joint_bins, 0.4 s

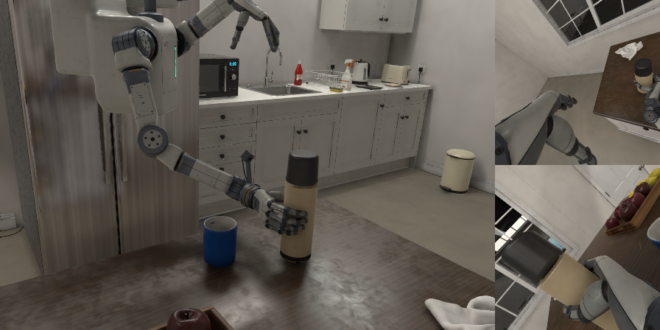R joints 17 21 -24 56 100 53 28, 570 -373 126, 100 -9 0, -9 -100 1, 60, tips 16 11 124, 21 86 125, 4 86 125, -13 87 122, -28 89 108. L joints 128 9 -84 98 -88 96 -91, 379 -65 478, 0 0 -100, -100 0 0, 96, tips 15 12 123, 21 -106 124, 4 -106 125, -13 -107 122, -28 -104 102. Torso joints 766. Camera 585 -1290 539, -16 93 -32, 98 18 4

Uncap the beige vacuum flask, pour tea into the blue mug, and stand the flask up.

128 128 128 128 128 128 128 120 128 129 128 128 127 128 128 127 128 128 127 128 128 126 129 128 128 128 128 128 128 128 255 128 128 128 128 128 128 128 128 128 128 128 128 128 128 128 128
